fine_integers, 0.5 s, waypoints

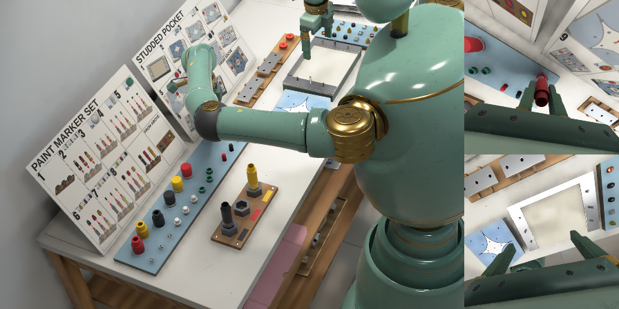R 466 -242 143, 0 0 -100, 0 -100 0, 110. L 599 126 79, 0 0 -100, 45 -89 0, 25. Base. Camera -441 1212 1379, 48 -54 -69, -81 -58 -11
46574,-24223,14336,31391,20,-8,11000,59898,12556,7879,-30534,-7232,65,2530,0,0,0

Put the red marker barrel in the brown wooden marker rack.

46568,-24216,14343,31390,20,-7,11000,59926,12593,9738,-30540,-7243,52,25,13,5,-1
